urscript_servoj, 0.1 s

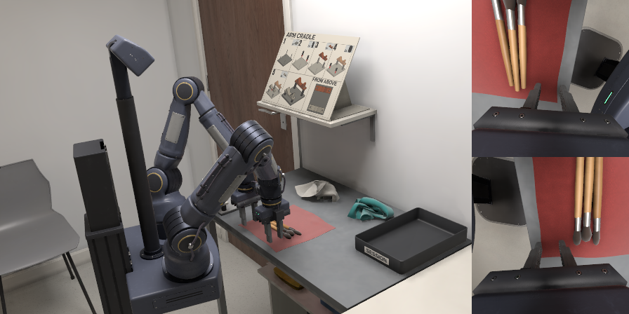R joints -1 36 28 118 -47 50 -42, 372 -80 32, 0 0 -100, 97 26 0, 33. L joints -38 31 -12 124 -20 36 -31, 331 70 34, 0 0 -100, -96 -26 0, 37. Torso joints 430. Base. Camera -103 -1548 913, 23 91 -35, 95 -28 -11
servoj([-0.0127, 0.6357, 0.4848, 2.0533, -0.8262, 0.8669, -0.7379]) # right
rq_move(177) # right
servoj([-0.6634, 0.5443, -0.2112, 2.1656, -0.3428, 0.6338, -0.5353]) # left
rq_move(169) # left
set_torso([0.430])
set_base([0.000, 0.000, 0.0000])

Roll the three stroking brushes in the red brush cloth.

servoj([-0.6632, 0.5411, -0.2119, 2.1736, -0.3447, 0.6212, -0.5340]) # left
rq_move(176) # left
